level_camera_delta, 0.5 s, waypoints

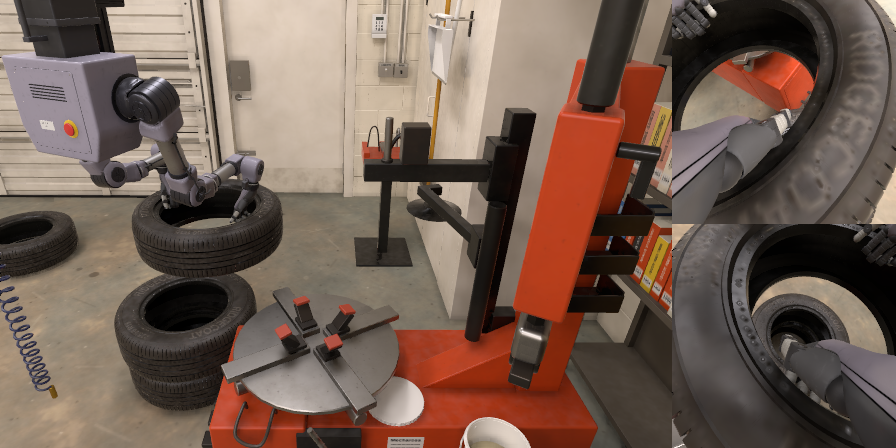R -325 818 1558, 40 86 -30, -84 48 25, 0, tips 54 100 77, 24 74 102, 5 69 103, -13 68 100, -33 70 87. L -736 817 1729, -51 86 5, -78 -49 40, 0, tips 60 -98 78, 23 -71 100, 5 -67 99, -13 -64 97, -33 -70 90. Base. Camera 1732, 0 46 89, 100 -1 0

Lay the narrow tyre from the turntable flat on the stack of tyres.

R509485506505503502500t501501500i500493495m500494495r500494495l501494497 L501486509503500495500t504503501i500506496m500505496r500504497l501505497 B501587612
